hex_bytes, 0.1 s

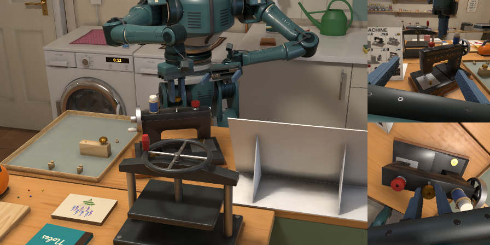R -40 636 1590, 0 100 0, -83 0 -55, 24. L 110 659 1799, -37 6 -93, -90 21 38, 110. Base. Camera 888, -1 42 91, 100 3 0

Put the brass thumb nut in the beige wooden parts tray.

7AC7D67EB800800863FFF80080080080080080000D800800800
